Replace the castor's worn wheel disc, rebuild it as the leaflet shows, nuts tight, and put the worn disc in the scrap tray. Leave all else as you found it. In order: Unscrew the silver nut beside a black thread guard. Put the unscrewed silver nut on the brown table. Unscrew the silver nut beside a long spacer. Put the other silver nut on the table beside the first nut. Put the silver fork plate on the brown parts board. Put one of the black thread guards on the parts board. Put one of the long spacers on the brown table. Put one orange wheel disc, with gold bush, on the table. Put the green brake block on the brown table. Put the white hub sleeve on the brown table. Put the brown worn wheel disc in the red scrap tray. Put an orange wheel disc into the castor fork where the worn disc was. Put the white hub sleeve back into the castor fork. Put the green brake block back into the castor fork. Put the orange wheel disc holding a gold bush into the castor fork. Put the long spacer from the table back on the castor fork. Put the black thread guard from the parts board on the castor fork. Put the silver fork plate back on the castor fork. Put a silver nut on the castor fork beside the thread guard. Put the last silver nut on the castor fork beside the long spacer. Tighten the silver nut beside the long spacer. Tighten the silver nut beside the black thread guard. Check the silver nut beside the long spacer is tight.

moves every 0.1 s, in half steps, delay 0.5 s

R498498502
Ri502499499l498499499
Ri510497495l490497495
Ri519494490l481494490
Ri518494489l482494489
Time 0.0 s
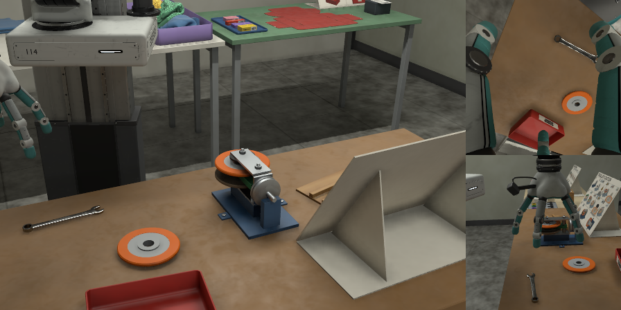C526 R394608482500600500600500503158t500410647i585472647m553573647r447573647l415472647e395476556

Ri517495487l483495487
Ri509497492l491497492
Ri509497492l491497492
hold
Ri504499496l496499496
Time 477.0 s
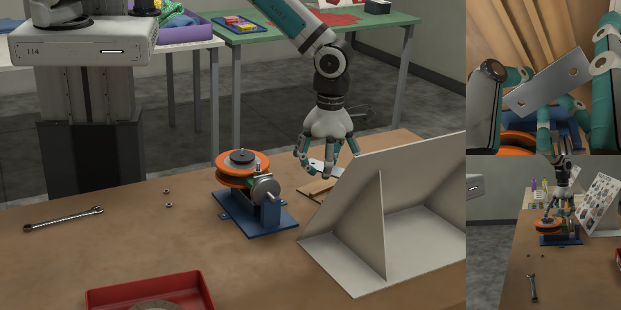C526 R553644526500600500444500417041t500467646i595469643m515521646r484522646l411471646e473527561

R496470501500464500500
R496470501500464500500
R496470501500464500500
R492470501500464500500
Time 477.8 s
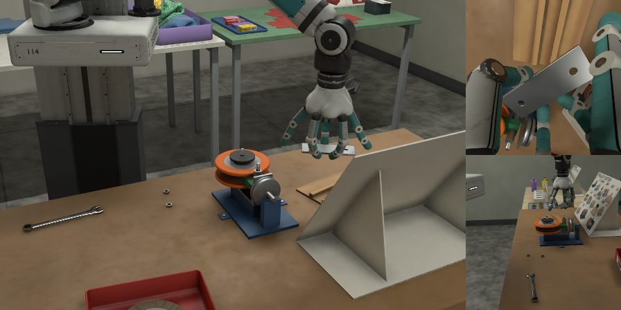C526 R553632526500600500495500400041t500467646i595469643m516521646r484521646l411471646e470520562

R474486498500464500500
R474488498500464500500
R472490498500464500500
R472494498500464500500
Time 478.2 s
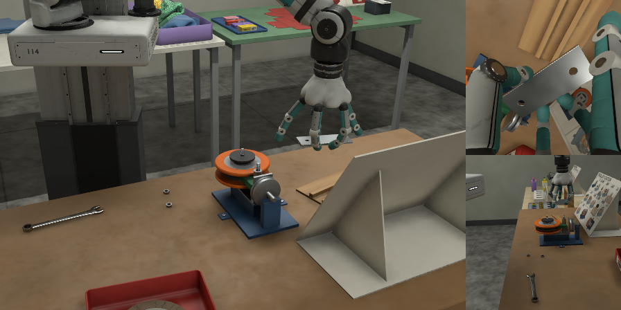C526 R550627526500600500523500403041t500467647i595469643m516521646r484521646l411471646e468514562

R472498500500464500500
R472496498500464500500
R470494498500464500500
R468494497500464500500
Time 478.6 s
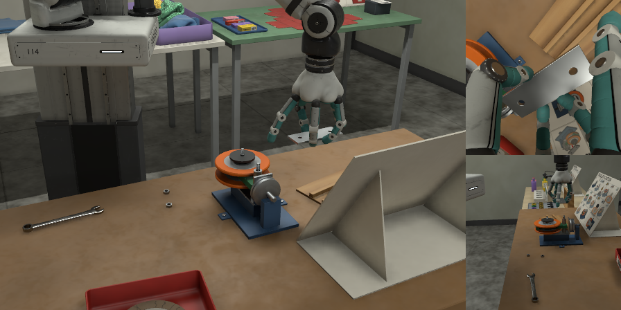C526 R544625525500600500548500413041t500467647i595469643m516521646r484521646l411471646e464509562

R468496499500464500500
R470498498500464500500
R474498498500464500500
R472496498500462502500
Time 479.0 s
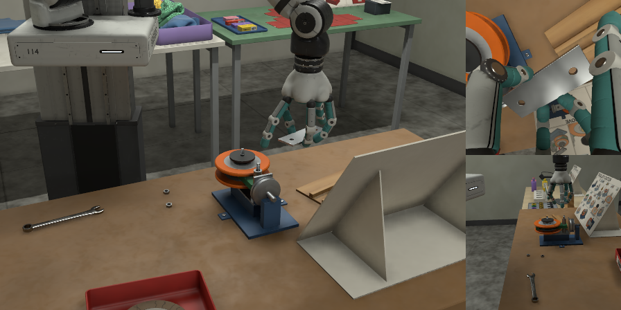C526 R539625524500600500570500429041t500467647i595469643m516521646r484521646l411471646e462505562

R470494498500462502500
R470496496500464500500
R470498496500464500500
R470496498500464500500
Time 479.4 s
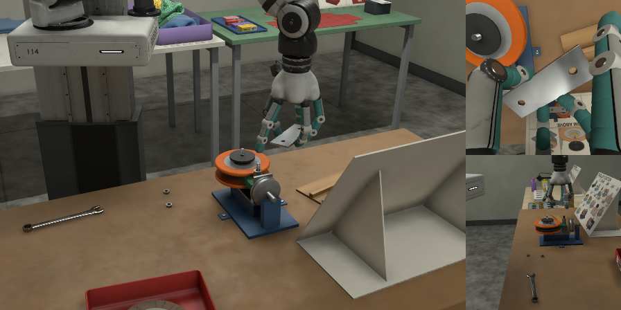C526 R533625523501600500587499451041t500467647i595469643m516521646r484521646l411471646e459502562

R470496500500464500500m500488496r500488496
R470496500500464500500
R470496498500464500500
R470500498500466500500
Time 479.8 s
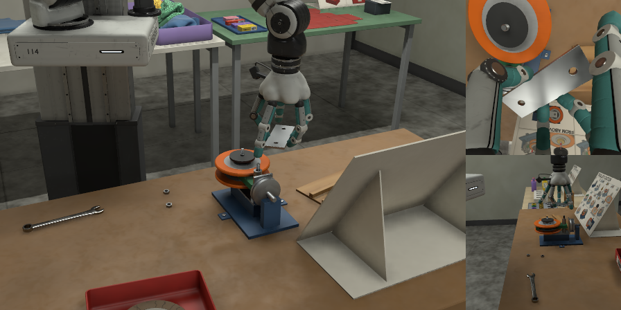C526 R527625522500600500597500477041t500467647i595469643m516521646r484521646l411471646e456499561

R472504496500466500500
R472506496500470500500
R474510498500474502500
R478512499498478500500
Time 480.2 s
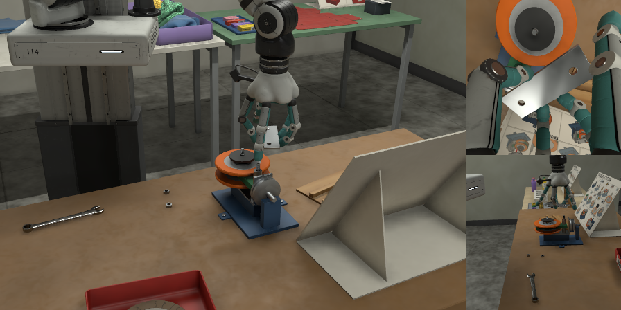C526 R521625521500600500600500504042t500467647i595469643m516521646r484521646l411471646e453496561

R482514499498480500500
R486512500500484500500
R492512501500486500500
R494510501500490500500
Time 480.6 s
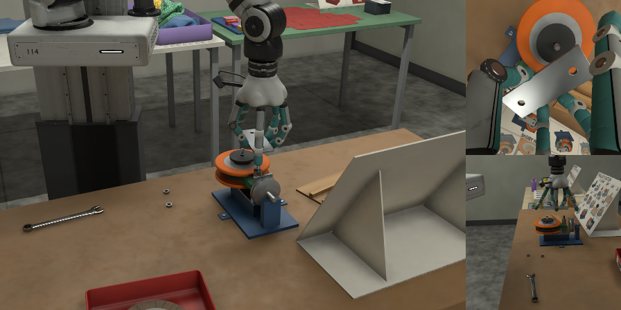C526 R515627520500600500596500527042t500467647i595469643m516521646r484521646l411471646e451495560

R495510503500494500500
R496508501
R496504501
R498502502
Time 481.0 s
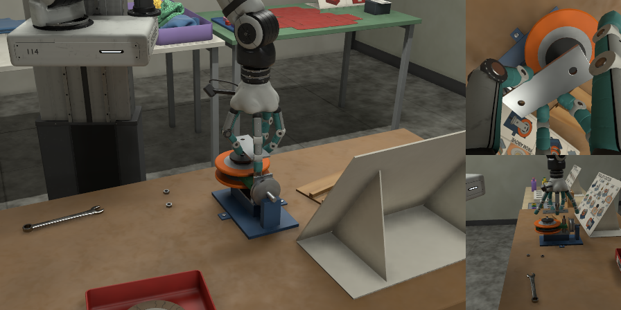C526 R513630520500600500592500539042t500467647i595469643m516521646r484521646l411471646e451496559

hold
hold
hold
R498498502
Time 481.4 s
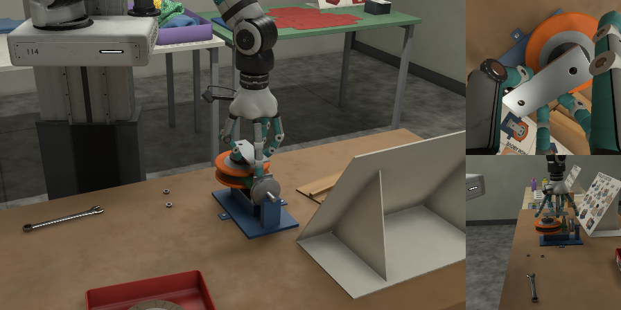C526 R512633520500600500591500541042t500467647i595469643m516521646r484521646l411471646e452497558

R500500502
R502500502500502500500
R503498505
R504498503500502500500
hold
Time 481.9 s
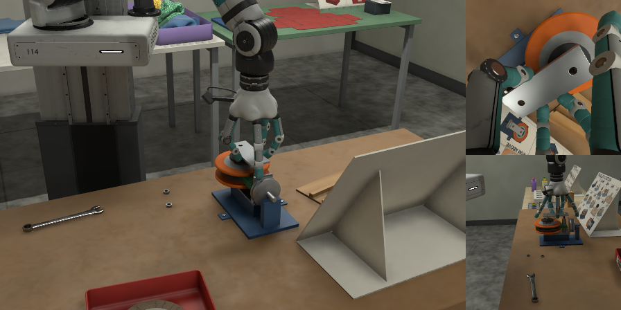C526 R512633520500600500591500541042t500467647i595469643m516521646r484521646l411471646e452497558

hold
hold
R497498504
hold
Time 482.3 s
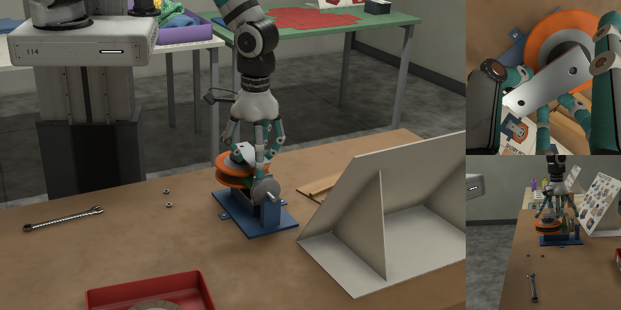C526 R513634520500600500592500540042t500467647i595469643m516521646r484521646l411471646e453498558

R497500504
R496500501
R496502501
Rt500518492r499488496
hold
R498498502
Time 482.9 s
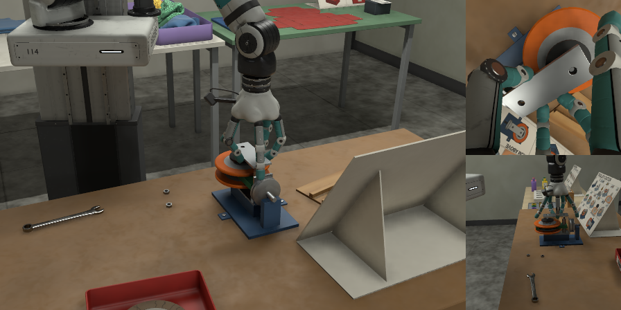C526 R514634520500600500592500540042t500467647i595469643m516521646r484521646l411471646e453498558

R498502500
R498504500
R498504502
R497504504
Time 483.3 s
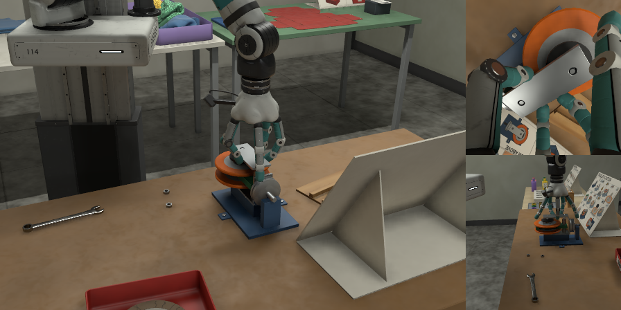C526 R513635520500600500592500540042t500467646i595469643m516521646r484521646l411471646e453498558

R497504504
R497504504
R497502504
R498502502
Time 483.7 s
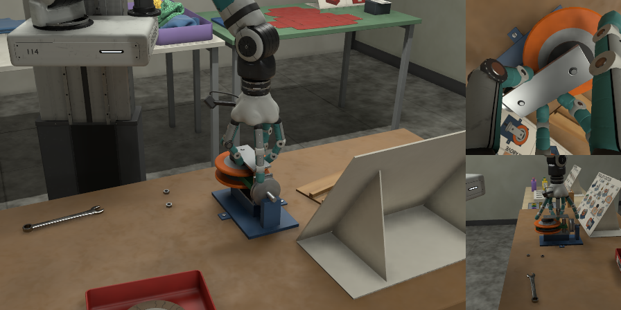C526 R513636520500600500592500540042t500467646i595469643m516521646r484521646l411471646e454499558

R498502502
R498502502
hold
R497502504
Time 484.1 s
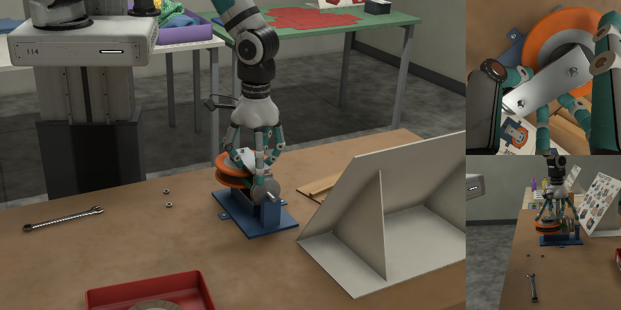C526 R513638520500600500592500540042t500467646i595469643m516521646r483521646l411471646e454500557

hold
R498496502
hold
hold
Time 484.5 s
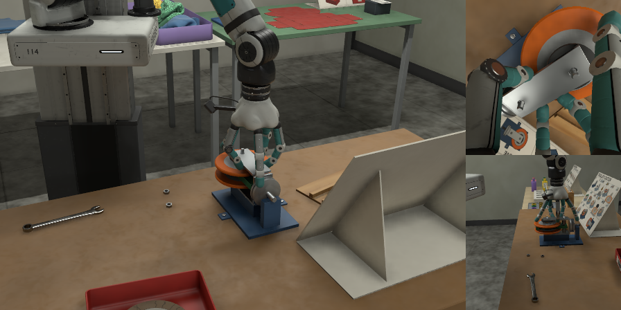C526 R513638520500600500592500540042t500467646i595469643m516521646r483521646l411471646e455500557

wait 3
R498498502t500514494i504499498m498492497r502492497
Rt500505498i501500499m500497499r500497499
Rt500499500i499500500m501500500r499500500
R497498504i498500501m501500500r499500500
Ri497501502m501500500r499500500
Rt500499500i498501502m501501500r499501500
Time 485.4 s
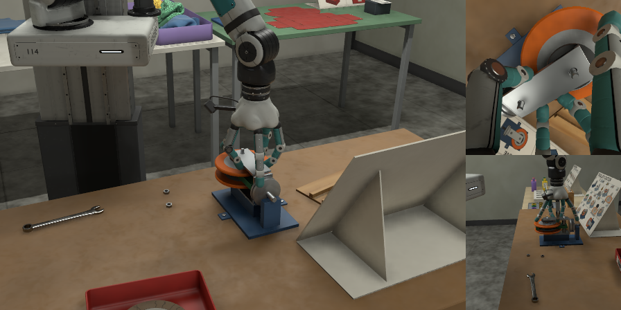C526 R513638520500600500592500540042t500467646i596469643m516521646r484521646l411471646e455500557

Rt500497500i502500499m503504500r497503500l496499498
Rt500493500i509497494m507509500r493509500l489497494
Ri510497493m506508500r494508500l487496492
Rt500498500i513495490m503505500r497505500l487496492
Rt500501500i508497493m501502500l488496491
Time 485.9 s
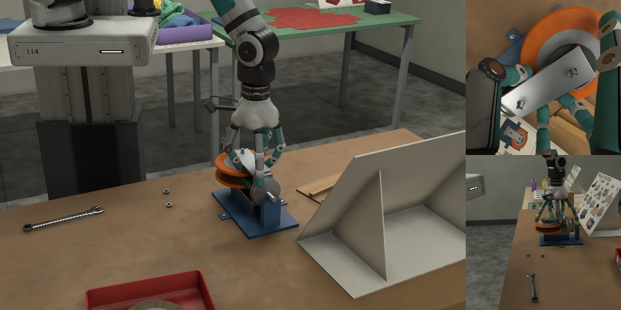C526 R513638520500600500592500540045t500465647i594470644m517523646r483523647l411471646e455500557

Rt500503500r500501500l490497492
Ri504499497l496499496
Rl496499496
Rl496499496
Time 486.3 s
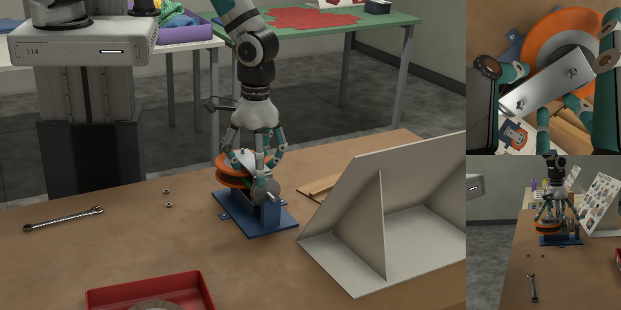C526 R513638520500600500592500540062t500458647i601468639m523530646r477530647l400468639e455500557

Ri504499496
Ri504499496
hold
R498494502i507497493l498499498
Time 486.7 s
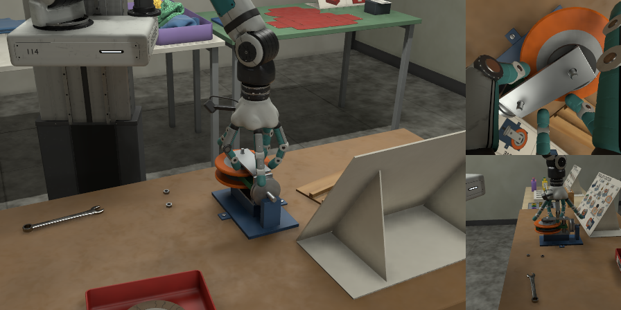C526 R513638520500600500592500540062t500461647i605466636m523531647r477531647l392465633e455500557

R498490502
R498484502
R496476501i504499496
R498470502
R498466502
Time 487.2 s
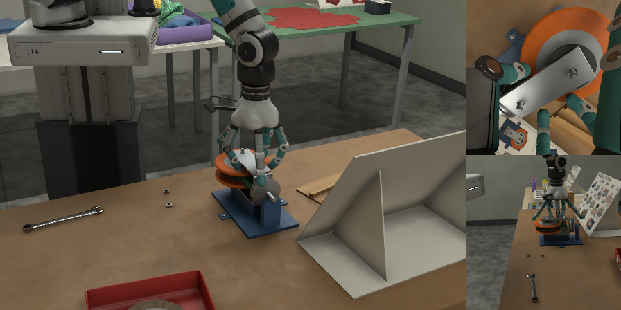C526 R513638520500600500592500540062t500461647i608465634m523531647r477532647l392465633e454500557

R498468502l496499496
R498472502
R498478500l495498495
R500486500
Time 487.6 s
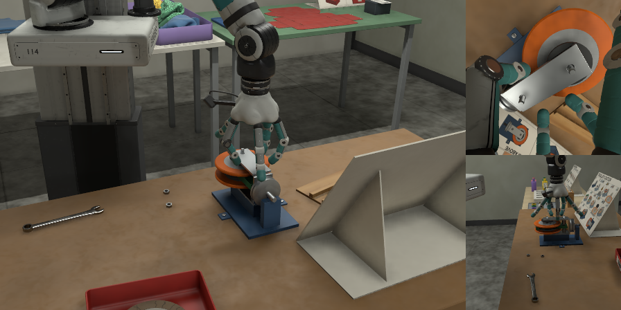C526 R513634520500600500592500540062t500461647i611464631m523531647r477532647l392465634e453498558

R498494502
Rl498499498
Rl498499498
hold
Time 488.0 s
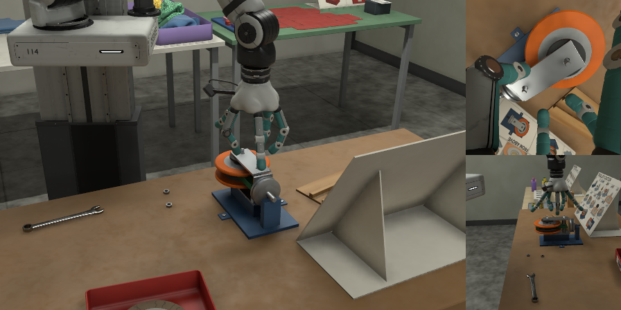C526 R513628520500600500592500540062t500461647i611464631m523531647r477532647l392465633e450495560

Rl496499496
Rt500493502m504506502r496506502
Rt500477504m514519504r486519504
Rt500462502m523532502r477532502
Rt500463498m524533498r477532498
Rt500472496m517523496r483523496
hold
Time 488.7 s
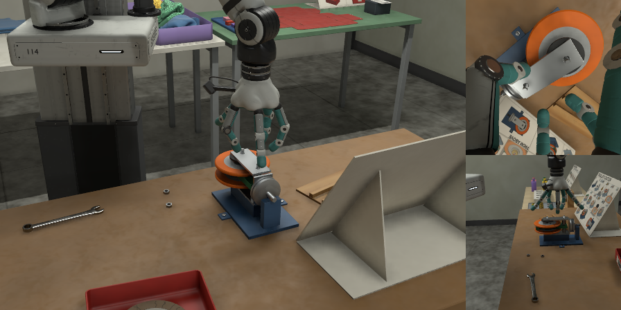C526 R513628520500600500592500540065t500459647i611464631m524533647r476533647l391464632e450495560

hold
hold
R494498501t500506500i502499498m499500500r501499500
R488498502t500511500m497497500r503496500
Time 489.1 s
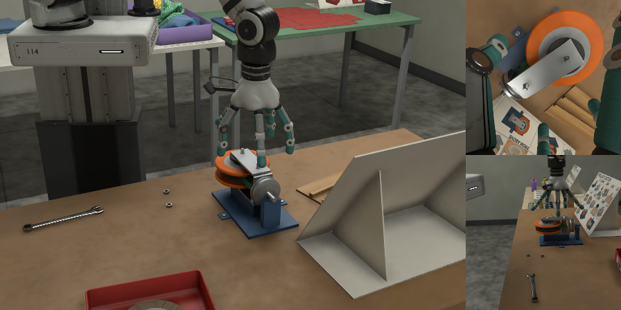C526 R513628520500600500592500540153t500416648i611464631m550568648r450568649l391464632e450495560

R477498503t500512499m495494499r505494499
R469498502t500509499m494492499r506493499
R460498500t500507499m494492499r506492499
R447500501500502500500t500505500m494492500r506492500
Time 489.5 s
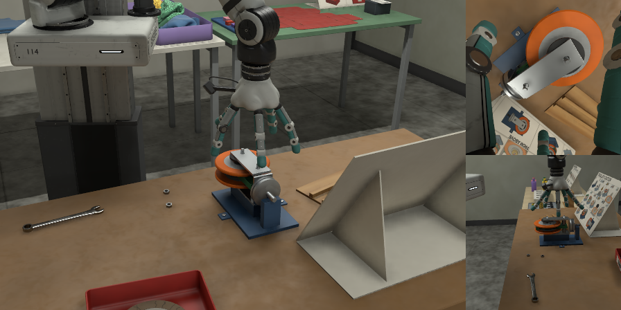C526 R513628520500600500592500540158t500411647i611464631m553572647r447572647l391464632e450494560

R439498501t500504500m494492500r506492500
R433496501500502500500t500504500m494491500r506491500
R432498498500504500500t500506500m494491500r506491500
R432500498t500507500m494491500r506491500
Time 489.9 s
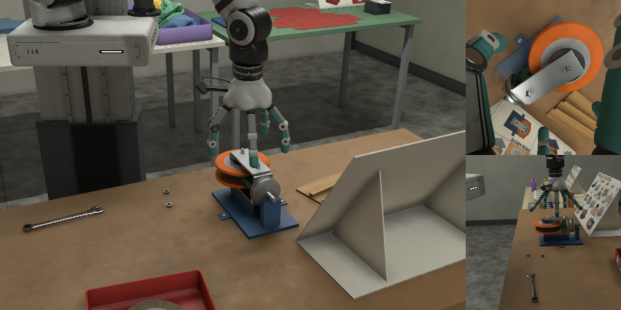C526 R507628520500600500592500540137t500425646i611464631m545563647r455563647l391464632e447492560

R434498499500504500500t500508500m493491500r507491500
R435498501500504500500t500508500m493491500r507491500
R435500501500504502500t500508500m493490500r507490500
R433504501500504502500t500507500m493490498r507490498
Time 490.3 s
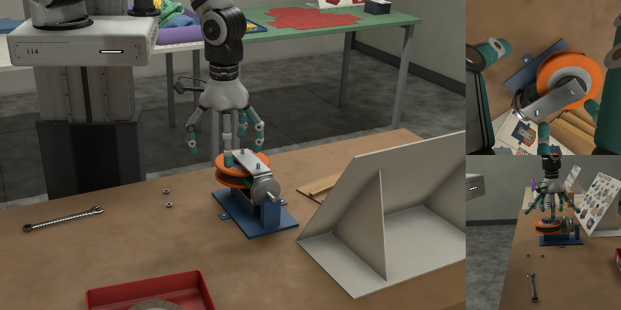C526 R494628519501600500593499538116t500432646i611464631m538552646r462552647l391464632e441487560

R435514501500504500500t500508500m493490494r507490494
R441524502500504500500t500509500m494491491r507491491
R453538501t500510499m494492489r506492489
R467550501498504500500t500511495m494492492r506492492
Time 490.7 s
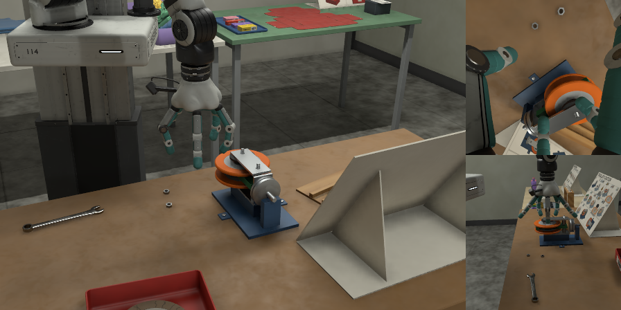C526 R480628519501600500594499535091t500442646i611464631m530541647r470541647l391464632e434483560

R482560501498504500500t500511491m494492495r506492495
R491562505t500510489m494491498r506491498
R497562504500502500500t500510491m497495499r503495499
R500560502t500510495m497496500r503496500
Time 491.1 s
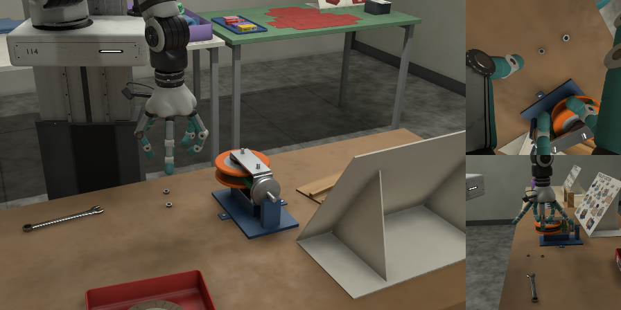C526 R468633519501600500594499533063t500453646i611464631m521529637r479529637l391464632e431483557

R500554502t500508498m498497500r502497500
R499546504t500506500
R497538504t500505500
R498532502t500502500
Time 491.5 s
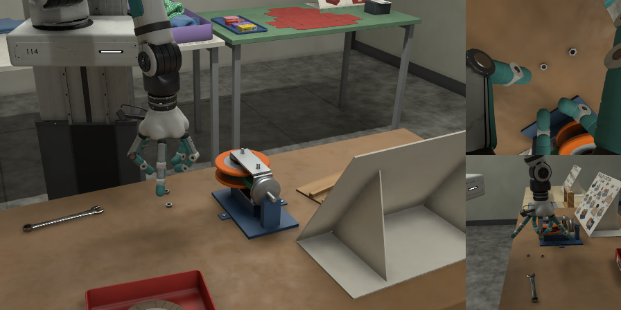C526 R466647519500600500595500531038t500467634i611464631m514519632r486519633l391464632e437491549

R500520500t500503498i501500499m498498498r502498498l498499498
R500510500t500501500i502500498m499500500r501500500l497499497
R498504502t500501499i502500498m499499499r501499499
Rt500504498i499500500m498497498r502497498l499500499
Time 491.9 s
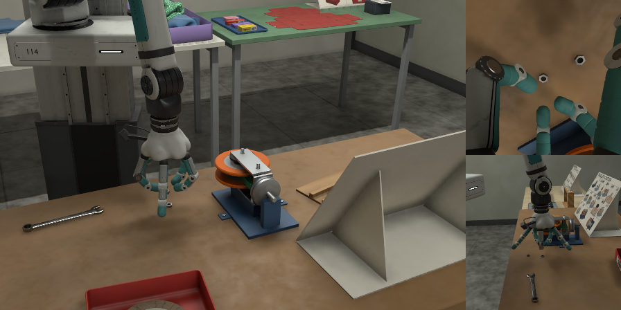C526 R466658519500600500595500531027t500476633i611464631m513517632r488517633l391464632e442499544

Rt500507496i497501503m496495496r504494496l502501502
Ri495502504m497496497r503496497l505502504
Rt500497503i506498494m502503503r497503503l496499496
R497504504500504500500t500495504i505498495l495498495
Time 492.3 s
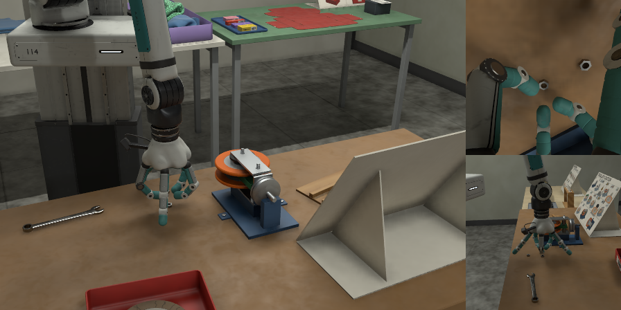C526 R466661519501600500595499530024t500478632i610464632m511516632r489516632l391464632e444502543

R497508504500510500500i506498494r497504503l493498494
R497510504500512500500
R498512502500512500500
R498512502500514500500
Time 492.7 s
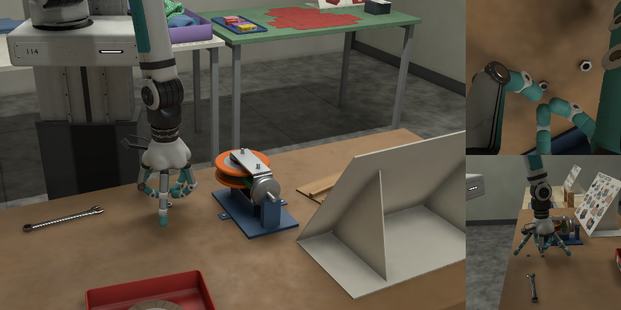C526 R466661519501600500595499530015t500484629i606466635m509513629r491512630l394466635e444502543

R500510502500514500500
R500508502500510500500
R500508502500506500500
R497506504
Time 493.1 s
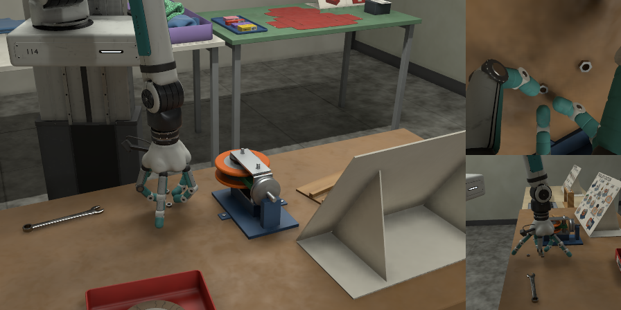C526 R466664519500600500597500523024t500480632i612464629m512516633r488516633l387463629e445504541

R497504504
R498504502
hold
R498502502
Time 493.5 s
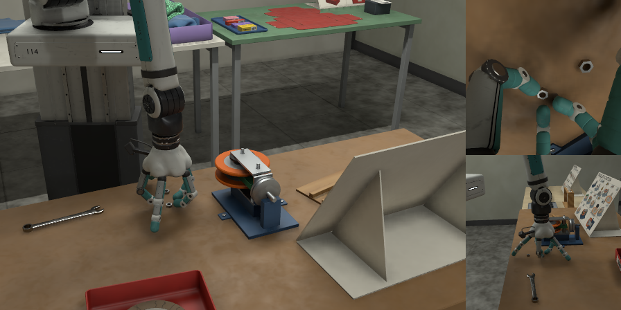C526 R466666519500600500599500515024t500480632i612464629m512516633r488516633l387463629e446506541

R498502502
R496502501
R498498502
hold
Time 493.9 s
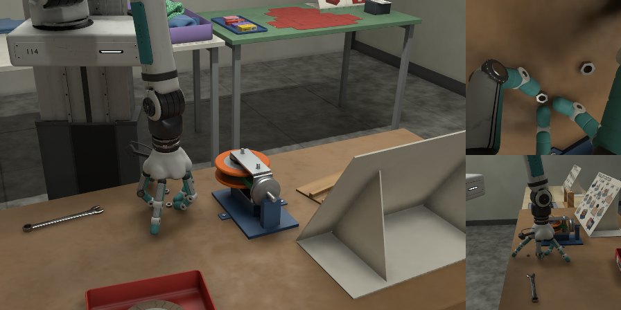C526 R466667519500600500599500515024t500480632i612464629m512516633r488516633l387463629e446507540

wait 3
Rm501500500
Rt500503500m498497500r502497500
Rt500505500m497496500r503496500
R498500502m497496500
Rt500505500m497496500r503496500
Rt500504500m497496500r503496500
Rt500504500m497496500r503496500
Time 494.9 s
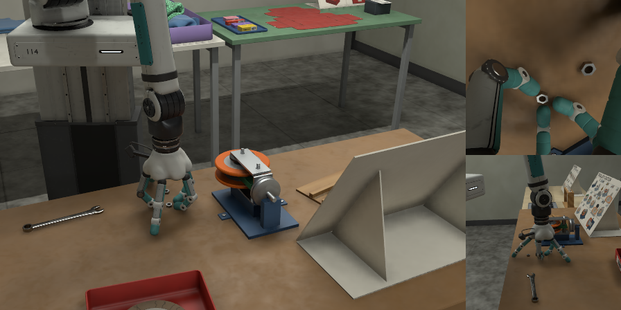C526 R466668519500600500599500515023t500480632i612464629m511516633r489516632l387463629e446507540

Rt500500499m500500499r500500499
Rt500502498i499500501m499499498r501498498l502500502
Rt500503497i497501503m498498497r501498497l505502505
Ri495501504m498498498l507502506
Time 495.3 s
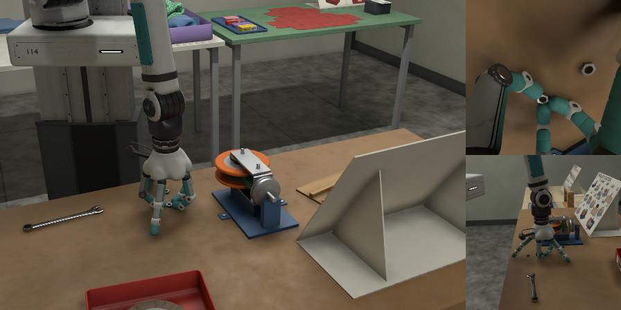C526 R466668519500600500599500515011t500486632i612464629m508511633r492511633l387463629e446507540

Ri494502505l507502506
R498496502i494502505r502498499l506502505
R499492504i494502504m499498499l506502505
R499488504i494502504
R500484502t500502499i495502504r501498499l504501503
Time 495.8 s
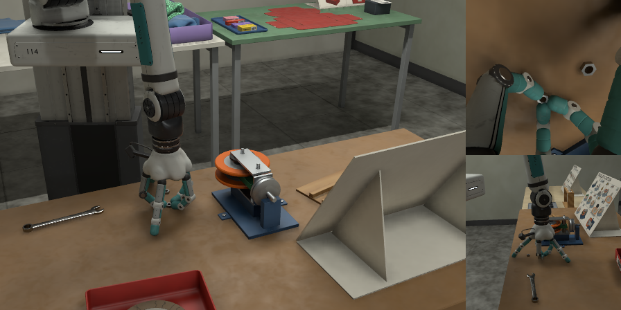C526 R466668519500600500599500515010t500487632i611464631m508510632r492511632l390464632e447507540

R498482500
R498480500i496501503
R498478502i494502504m498498499
R497478504i494502504l501500501
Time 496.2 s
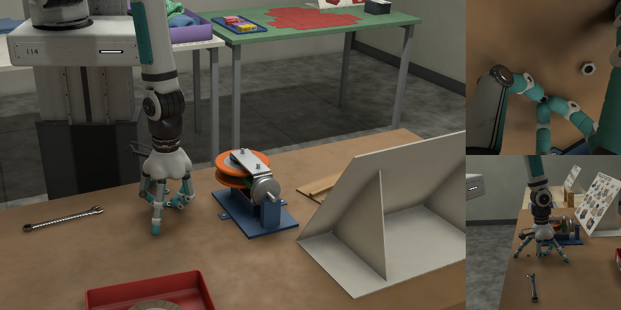C526 R466667519500600500599500515009t500487632i604466636m507510632r493510632l395466636e446506541

R497484504i495502503
Rr502498498l500501500
hold
Rl499500499
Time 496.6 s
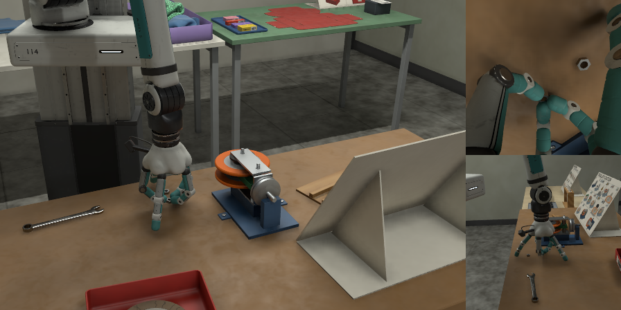C526 R466663519500600500599500515009t500487632i599468639m508510632r493510632l398467638e445503542

hold
R498496502
R498492502
R498486502
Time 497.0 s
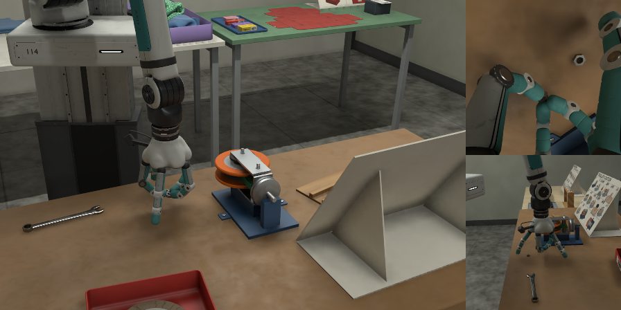C526 R466661520500600500599500515009t500487632i594470643m507510632r492510632l400468640e444501543

R498478502
R498470502
R500462502
R500454502
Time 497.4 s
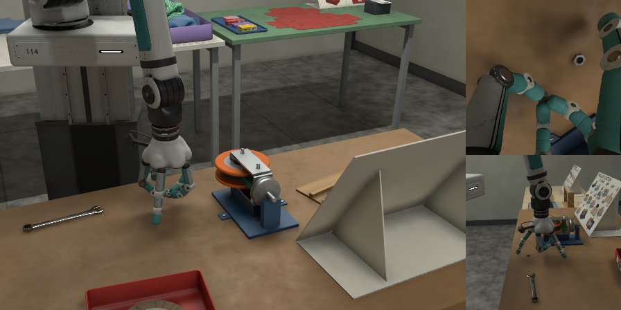C526 R466660520500600500599500515009t500487632i593470643m507510632r492510632l402469642e444501543

R502448500
R500442500
R498438502
R498434502
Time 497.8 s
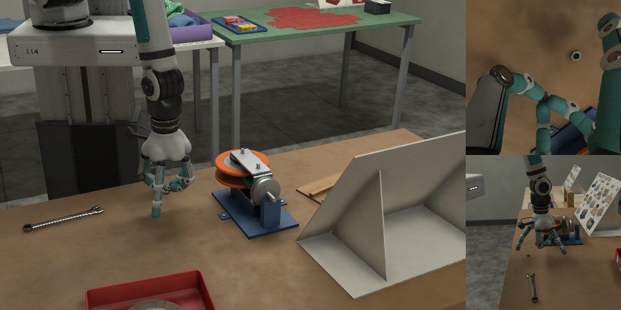C526 R466654520500600500599500515009t500487632i593470643m507510632r492510632l403469642e441496546

R500434502500500498500
R509440505501500496500
R523450511501500494500
R540464516501500492500
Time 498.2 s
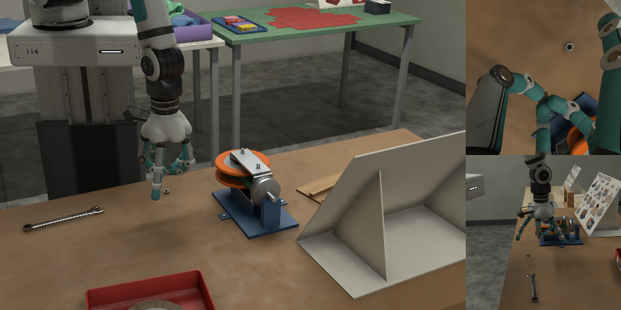C526 R467643519500600500599500515009t500487632i593470643m507510632r492510632l403469642e435488552

R554478516503500492500
R562490517503500492500
R562494517503500490500
R560494517501500490500
